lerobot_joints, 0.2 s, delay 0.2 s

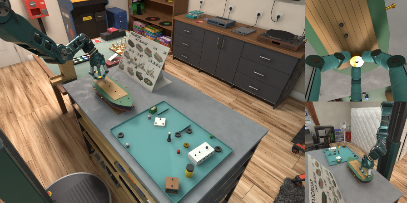R joints -39 36 54 -40 -91 -88, 499 254 937, -1 0 -100, -60 80 1, 23, tips 0 -20 152, 17 10 151, -17 10 152. Torso joints 828. Base. Camera 37 -767 1586, 52 58 -63, 74 -67 0
{"j1.pos": -39.4, "j2.pos": 35.8, "j3.pos": 53.5, "j4.pos": -39.5, "j5.pos": -91.2, "j6.pos": -88.0, "grip.pos": 16, "thumb_x.pos": 0.0, "thumb_y.pos": -20.0, "thumb_z.pos": 151.6, "index_x.pos": 17.4, "index_y.pos": 10.1, "index_z.pos": 150.9, "middle_x.pos": -17.2, "middle_y.pos": 10.0, "middle_z.pos": 152.3, "t1.pos": 827.5, "forward.pos": 0.0, "left.pos": 0.0, "turn_left.pos": 0.0}

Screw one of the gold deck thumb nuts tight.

{"j1.pos": -37.0, "j2.pos": 24.5, "j3.pos": 73.4, "j4.pos": -27.8, "j5.pos": -69.5, "j6.pos": -133.3, "grip.pos": 15, "thumb_x.pos": 0.0, "thumb_y.pos": -19.5, "thumb_z.pos": 151.3, "index_x.pos": 16.6, "index_y.pos": 9.0, "index_z.pos": 150.6, "middle_x.pos": -15.5, "middle_y.pos": 8.8, "middle_z.pos": 151.6, "t1.pos": 827.5, "forward.pos": 0.0, "left.pos": 0.0, "turn_left.pos": 0.0}
